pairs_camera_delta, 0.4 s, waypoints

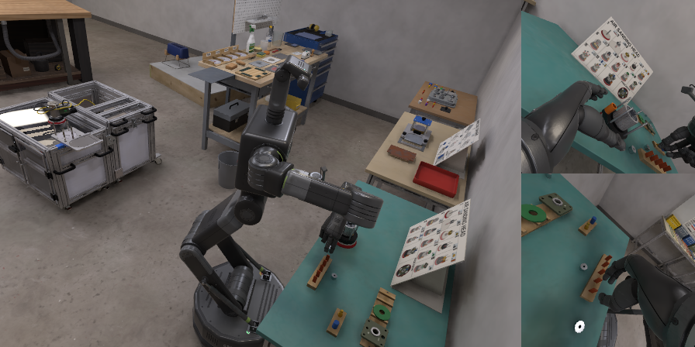R 273 283 1303, -14 81 56, -49 44 -76, 26, tips 15 27 124, 23 68 125, 6 67 126, -10 40 66, -21 39 60. L 369 164 1521, -3 64 -77, -99 -13 -7, 96, tips 15 12 123, 21 -106 124, 4 -106 125, -13 -107 122, -28 -104 102. Base. Camera 1840, 14 -81 -56

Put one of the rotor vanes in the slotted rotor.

R: position x=-2 y=+3 z=-1 rotation rx=-0.2 ry=+0.4 rz=+0.5 grip=+1 thumb thumb_x=+0 thumb_y=-1 thumb_z=+0 index index_x=+0 index_y=+2 index_z=+1 middle middle_x=+0 middle_y=+0 middle_z=+0 ring ring_x=+0 ring_y=+0 ring_z=+0 little little_x=+0 little_y=+0 little_z=+0 | L: position x=+0 y=+0 z=+1 rotation rx=+0.6 ry=+0.0 rz=+0.1 | base forward=+0 left=+0 turn_left=+0.0
